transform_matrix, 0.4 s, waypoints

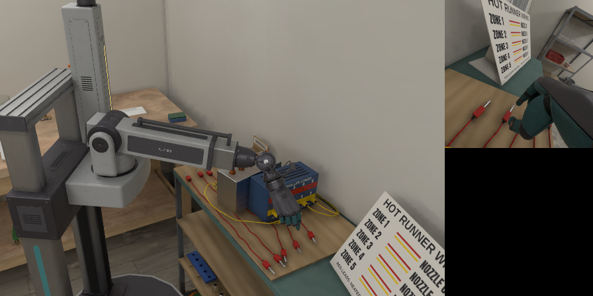R 686 -95 952, 22 11 -97, 46 -89 0, 11, tips 15 26 122, 15 69 123, 7 36 87, -8 31 78, -18 32 71. Base. Camera 555 -1292 1884, -8 87 -48, 99 10 1
matrix: 0.860 0.457 0.225 0.686 0.443 -0.889 0.112 -0.095 0.251 0.003 -0.968 0.952; gripper: 0.011; thumb: 0.015 0.026 0.122; index: 0.015 0.069 0.123; middle: 0.007 0.036 0.087; ring: -0.008 0.031 0.078; little: -0.018 0.032 0.071
base: 0.000 0.000 0.000

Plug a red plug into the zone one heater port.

matrix: 0.969 0.026 0.246 0.678 0.025 -1.000 0.005 -0.107 0.246 0.001 -0.969 0.942; middle: 0.007 0.036 0.086; little: -0.017 0.033 0.071
